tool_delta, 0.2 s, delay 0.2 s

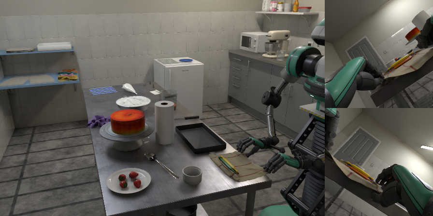R 419 744 1335, -78 50 -38, -45 -86 -22, 29, tips 15 25 124, 21 69 125, 4 69 125, -13 69 122, -28 71 109. L 485 730 1162, -81 58 -11, 57 82 8, 0, tips 14 -45 124, 21 -51 126, 3 -50 126, -12 -47 122, -28 -49 109. Base. Camera 1594, 0 34 94, 100 1 0

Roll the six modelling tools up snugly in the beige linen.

R502498496500501500488t500507500i500493500m500496500r500493500l500493500 Lt506467482i498521490m502511494l501499501 B500500500
